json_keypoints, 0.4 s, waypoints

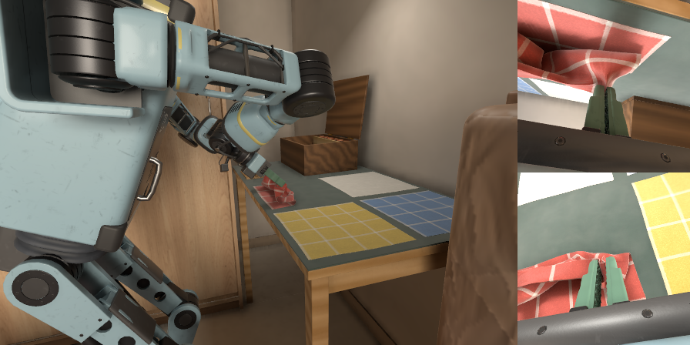R 404 70 845, 73 -1 -69, -1 -100 0, 8. L 407 210 845, 72 0 -69, 0 100 1, 2. Base. Camera 165 -676 1073, 22 94 -24, 97 -24 -6
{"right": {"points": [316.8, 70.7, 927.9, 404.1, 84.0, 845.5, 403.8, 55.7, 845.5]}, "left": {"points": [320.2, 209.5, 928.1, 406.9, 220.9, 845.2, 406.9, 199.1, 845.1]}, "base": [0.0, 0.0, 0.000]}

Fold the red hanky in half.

{"right": {"points": [287.3, 72.7, 893.0, 389.1, 83.7, 829.2, 388.9, 59.4, 829.3]}, "left": {"points": [290.2, 211.6, 893.7, 391.7, 220.6, 829.5, 391.5, 200.6, 829.6]}, "base": [0.2, 0.1, 0.000]}
